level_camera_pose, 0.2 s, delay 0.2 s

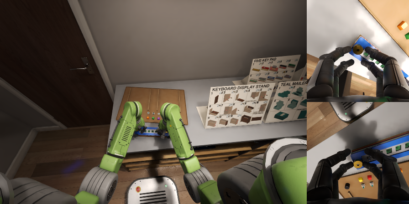R 78 716 303, 0 100 0, -93 0 36, 31, tips 18 -24 146, 18 24 147, -18 19 144, -18 -19 144. L -98 716 314, 0 100 0, 82 0 57, 32, tips 19 24 147, 18 -24 147, -18 -17 145, -18 16 145. Base. Head -6 52. Camera 771, 0 79 61, 100 0 0
R520679326500600500407500536031t500500500i500500500m500500500r500500500 L475679329500600500582500557032t500500500i500500500m500500500r500500500 B500500500 E500500

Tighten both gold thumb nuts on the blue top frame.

R520679326500600500403500526031m500504502r500497502 L476679329500600500576500565032t500500499i500499499m500494501r500506501
